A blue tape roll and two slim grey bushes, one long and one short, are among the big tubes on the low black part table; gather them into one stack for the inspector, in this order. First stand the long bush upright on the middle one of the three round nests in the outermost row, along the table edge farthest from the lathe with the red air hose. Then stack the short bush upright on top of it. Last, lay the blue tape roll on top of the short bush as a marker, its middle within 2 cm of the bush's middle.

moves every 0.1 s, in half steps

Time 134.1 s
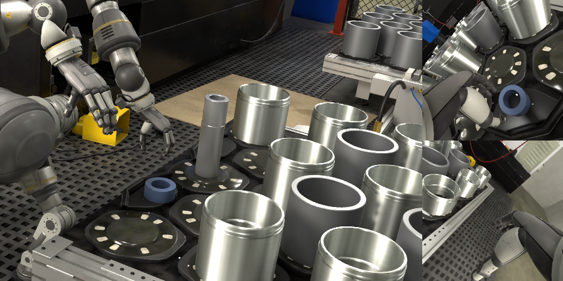C523 R458615530501600499590499457081t513490603i518589604m503589605r489590602l476588586e359579528 L485680648494600500402494520040t513487605i520434605m505434605r492467555l482467550e430575690

L490558492
L496540499500502500500
L497528501
L500520500
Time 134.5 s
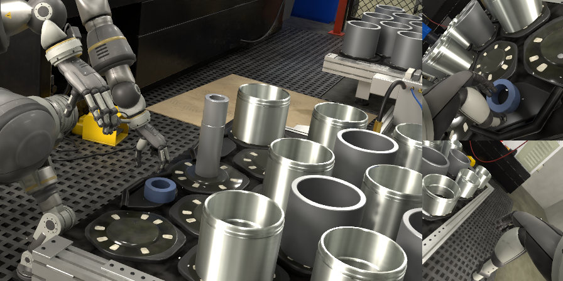C523 R458615530501600499590499457081t513490603i518589604m503589605r489590602l476588586e359579528 L483690647494600500403494523040t513487605i520434605m505434605r492467555l482467550e429580680

hold
hold
hold
hold
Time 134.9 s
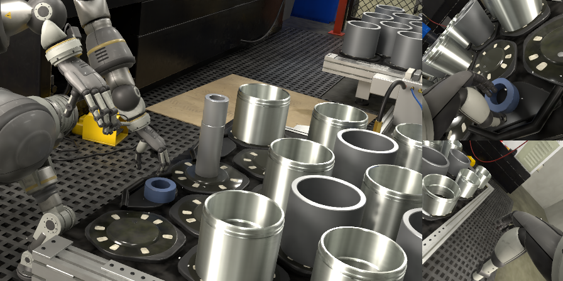C523 R458615530501600499590499457081t513490603i518589604m503589605r489590602l476588586e359579528 L483691647494600501403494523040t513487605i520434605m505434605r492467555l482467550e428581678

Le509498505
Le518496510
L500500500e524494510
Le528492512
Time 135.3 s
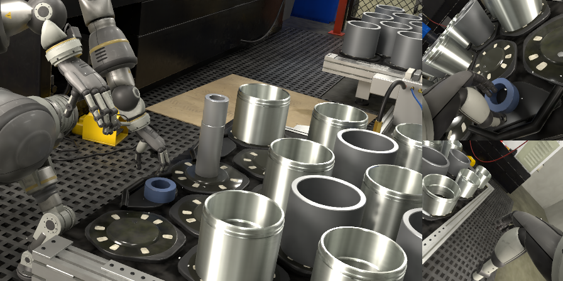C523 R458615530501600499590499457081t513490603i518589604m503589605r489590602l476588586e359579528 L483691647494600501403494523040t513487605i520434605m505434605r492467555l482467550e431580680

L500500500e530492510
Le533492509
Le533490507
Le534490505
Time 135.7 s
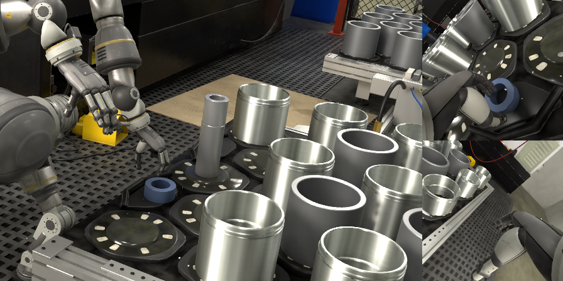C523 R458615530501600499590499457081t513490603i518589604m503589605r489590602l476588586e359579528 L483691647494600501403494523040t513487605i520434605m505434605r492467555l482467550e438578682

L502510501e524498491
L504530501e507514467
L502544501e497526442
L500546500e501526429
